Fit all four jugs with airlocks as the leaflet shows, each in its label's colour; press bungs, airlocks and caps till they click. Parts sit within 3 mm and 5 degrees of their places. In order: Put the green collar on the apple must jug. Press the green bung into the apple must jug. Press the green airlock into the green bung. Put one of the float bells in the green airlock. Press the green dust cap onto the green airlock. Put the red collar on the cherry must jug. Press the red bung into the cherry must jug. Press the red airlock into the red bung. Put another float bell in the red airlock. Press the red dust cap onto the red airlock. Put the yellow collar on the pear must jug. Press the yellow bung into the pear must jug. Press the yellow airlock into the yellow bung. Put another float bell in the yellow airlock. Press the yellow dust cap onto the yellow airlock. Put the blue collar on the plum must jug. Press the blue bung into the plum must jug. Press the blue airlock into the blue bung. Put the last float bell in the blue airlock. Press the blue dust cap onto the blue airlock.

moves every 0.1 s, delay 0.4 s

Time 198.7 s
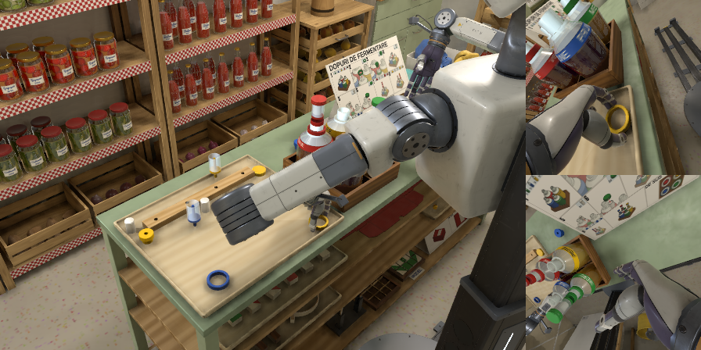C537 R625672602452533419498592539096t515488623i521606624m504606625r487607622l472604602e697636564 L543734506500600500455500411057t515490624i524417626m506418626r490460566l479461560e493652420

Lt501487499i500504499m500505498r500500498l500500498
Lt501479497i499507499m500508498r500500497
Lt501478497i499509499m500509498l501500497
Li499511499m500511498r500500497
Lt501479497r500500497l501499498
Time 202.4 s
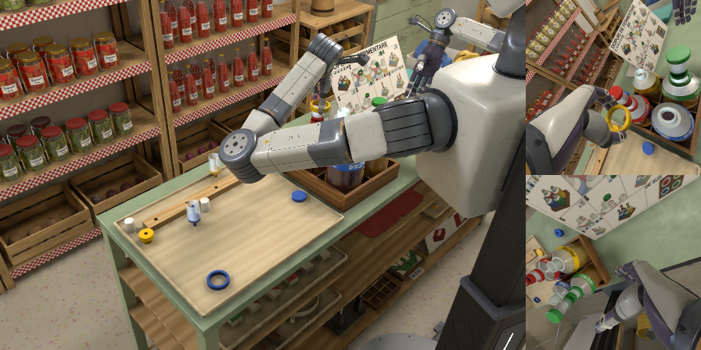C537 R625672602452534419499592539096t515488623i521606624m504606625r487607622l472604602e697636564 L544660549500600500503500400049t515486624i524421626m507422625r489457556l478458551e494651471

L526501541t501479496m500510498
L522503543
L518507542
L513513536
L509521526
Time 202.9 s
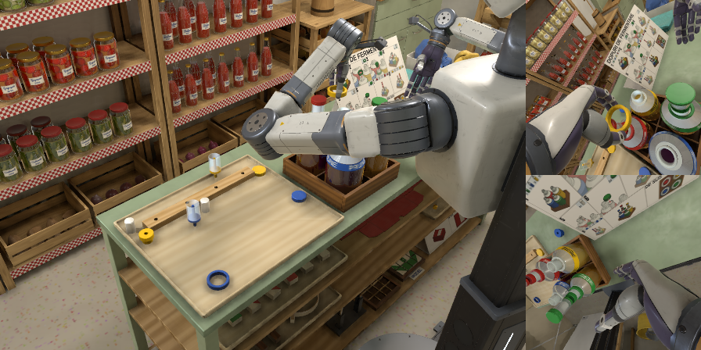C537 R625672602452534419499592539096t515488623i521606624m504606625r487607622l472604602e697636564 L558659568500600499503499400049t515486624i524421626m507422625r489457556l478458551e507651493

L505532515e506511499
L502541506
L499541501
L499535500
L500526500
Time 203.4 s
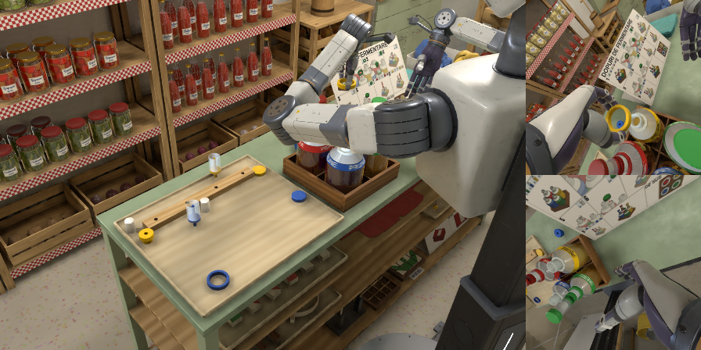C537 R625672602452533419498592539096t515488623i521606624m504606625r487607622l472604602e697636564 L567664587500600499503499400049t515486624i524421626m507422625r489457556l478458551e519650505

L501520500
L500511500501500500500
hold
hold
hold
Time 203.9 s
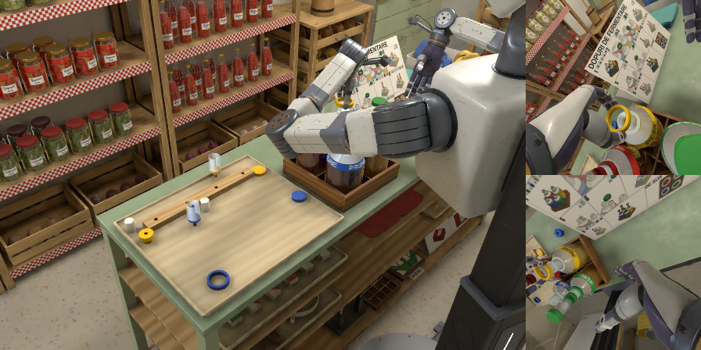C537 R625672602452534419498592539096t515488623i521606624m504606625r487607622l472604602e697636564 L568682588500600500503500400049t515486624i524421626m507422625r489457556l478458551e519658501

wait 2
L500501501
L501503501
L501505501
L501506500
L500506500
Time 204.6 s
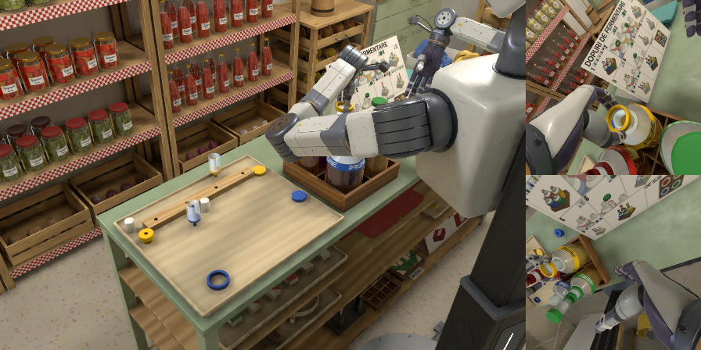C537 R625672602452533419498592539096t515488623i521606624m504606625r487607622l472604602e697636564 L568685588500600500503500400049t515486624i524421626m507422625r489457556l478458551e520660500

L500505500
L500505500
L500505500
L500506499
L500506499
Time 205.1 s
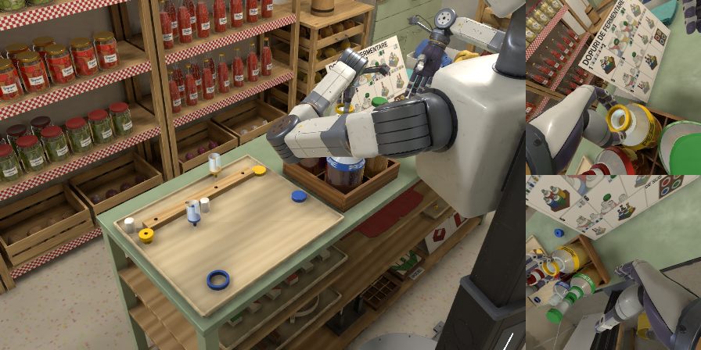C537 R625672602452533419498592539096t515488623i521606624m504606625r487607622l472604602e697636564 L568687589500600500503500400049t515486624i524421626m507422625r489457556l478458551e520660499

L501506499
L501506500
L501506500
L500504500
L499503500
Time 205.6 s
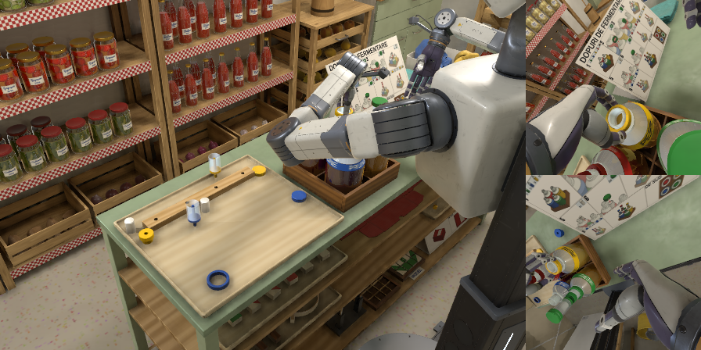C537 R625672602452533419498592539096t515488623i521606624m504606625r487607622l472604602e697636564 L568690588500600500503500400049t515486624i524421626m507422625r489457556l478458551e520662499

L499502500
L500502500
L500502500
L500503500
hold
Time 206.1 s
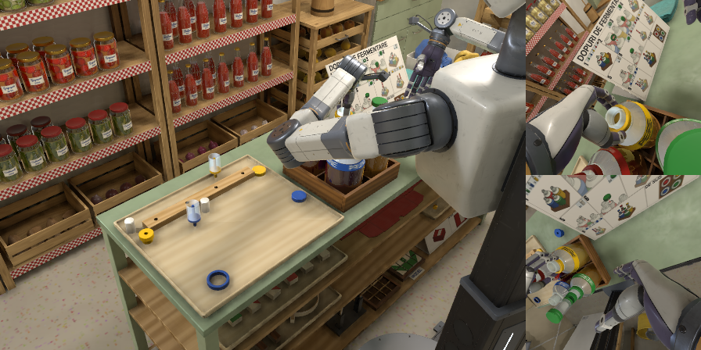C537 R625672602452533419498592539096t515488623i521606624m504606625r487607622l472604602e697636564 L568692588500600500503500400049t515486624i524421626m507422625r489457556l478458551e520663498

hold
Lt501484498i499509499m500508499
Lt500495500i500503500m500503500
Lt500501500i500499500m500499500
Lt500503500i500497500m500497500
Lt500505500i500495500m500495500
Lt500507500i499492500m500491500r500500503l500501502
Lt500504500i499495500m500494500r500501504l501502505
Lr501502507l500501504
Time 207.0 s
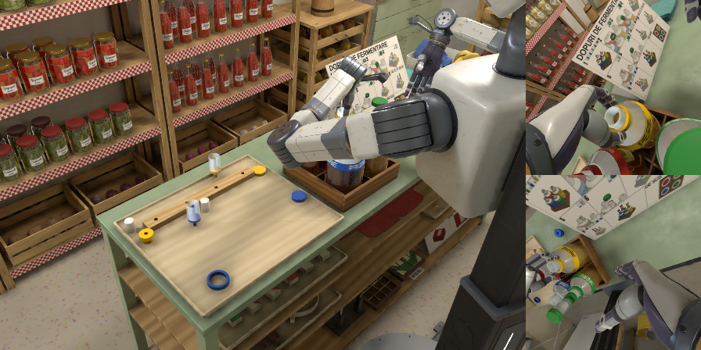C537 R625672602452533419498592539096t515488623i521606624m504606625r487607622l472604602e697636564 L568693588500600501503501400051t515487624i524420626m507422626r489457556l478458551e521663498

Li500501500r500501504
Lr500499504l500500502
Lr500500502
Lr500500502
Ll500500502
